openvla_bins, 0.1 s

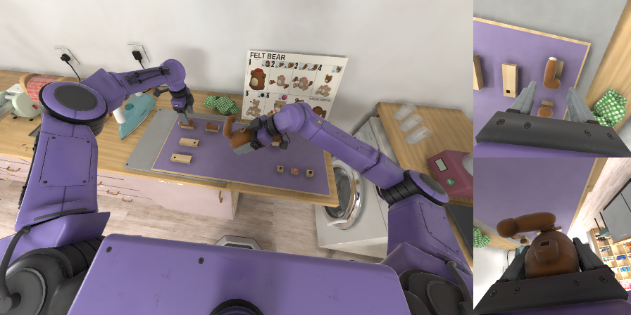R 11 -60 590, -76 27 58, -10 84 -53, 79. L -225 -191 750, 2 52 85, 15 -85 51, 60. Base. Head 6 58. Camera 616, 0 -53 -85

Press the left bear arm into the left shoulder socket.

128 128 128 128 128 128 187 128 131 132 129 128 128 162 128 128 128 128 128
